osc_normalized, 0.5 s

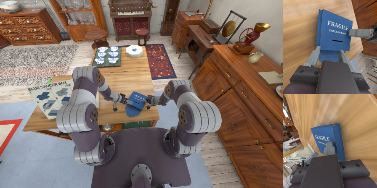R 441 -65 48, 43 58 -69, -40 -56 -72, 0. L 423 77 74, 18 -51 -84, -55 -76 35, 63. Base. Camera 12 -6 809, 55 -4 -83, -8 -100 0

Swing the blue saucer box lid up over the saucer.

[0.002, 0.000, -0.001, 0.000, 0.000, 0.000, 1.00, 0.238, 0.014, -0.013, -0.054, 0.458, -0.134, -0.12, 0.000, 0.000, 0.000]
